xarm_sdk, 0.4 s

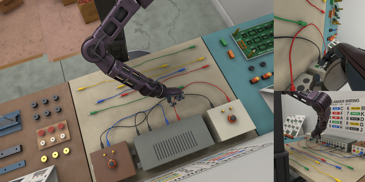R 152 -493 85, 37 -63 -68, 85 53 -3, 10, tips 14 23 91, 14 56 91, 6 36 62, -8 34 55, -18 33 50. Base. Camera -41 -739 965, 1 36 -93, 99 -14 -5
arm.set_servo_cartesian([152.2, -492.7, 85.2, -177.8, 46.8, 123.4])
arm.set_gripper_position(109)
arm.move_thumb(14.3, 23.1, 90.8)
arm.move_index(14.4, 55.8, 91.4)
arm.move_middle(5.6, 36.3, 62.4)
arm.move_ring(-8.3, 33.9, 55.4)
arm.move_little(-17.7, 32.5, 49.7)
base.move(0.0, 0.0, 0.0)

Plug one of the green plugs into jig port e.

arm.set_servo_cartesian([160.9, -455.0, 86.7, -177.2, 44.9, 138.5])
arm.set_gripper_position(115)
arm.move_thumb(14.4, 23.1, 90.8)
arm.move_index(14.9, 55.6, 91.3)
arm.move_middle(5.6, 36.3, 62.5)
arm.move_ring(-8.3, 34.0, 54.8)
arm.move_little(-17.8, 32.8, 49.0)
base.move(0.0, -0.1, 0.0)
